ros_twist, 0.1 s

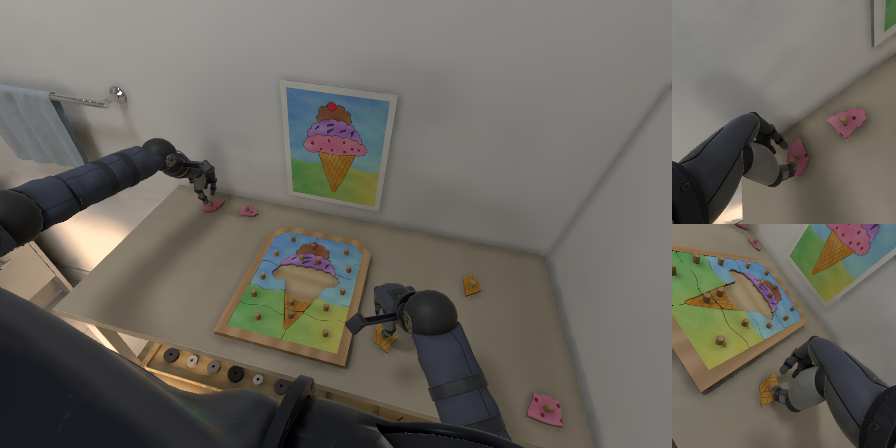R 433 -195 51, 0 0 -100, 91 40 0, 11, tips 15 28 124, 15 65 125, 6 44 74, -10 40 66, -21 39 60. L 709 350 48, 1 0 -100, -100 0 -1, 12, tips 15 -28 125, 15 -66 125, 6 -43 74, -10 -40 66, -21 -39 59. Base. Camera 62 -170 656, 71 16 -68, 25 -97 4

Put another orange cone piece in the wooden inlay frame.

right_twist: {linear: {x: -0.006, y: -0.020, z: -0.013}, angular: {x: 0.03, y: 0.03, z: 0.31}}
right_gripper: {position: 0.011}
right_thumb: {thumb_x: 0.000, thumb_y: 0.000, thumb_z: 0.000}
right_index: {index_x: 0.000, index_y: 0.000, index_z: 0.000}
right_middle: {middle_x: 0.000, middle_y: 0.000, middle_z: 0.000}
right_ring: {ring_x: 0.000, ring_y: 0.000, ring_z: 0.000}
right_little: {little_x: 0.000, little_y: 0.000, little_z: 0.000}
left_twist: {linear: {x: 0.000, y: 0.000, z: 0.000}, angular: {x: 0.00, y: 0.00, z: 0.00}}
left_gripper: {position: 0.011}
left_thumb: {thumb_x: 0.000, thumb_y: 0.000, thumb_z: 0.000}
left_index: {index_x: 0.000, index_y: 0.000, index_z: 0.000}
left_middle: {middle_x: 0.000, middle_y: 0.000, middle_z: 0.000}
left_ring: {ring_x: 0.000, ring_y: 0.000, ring_z: 0.000}
left_little: {little_x: 0.000, little_y: 0.000, little_z: 0.000}
cmd_vel: {linear: {x: 0.000, y: 0.000}, angular: {z: 0.00}}
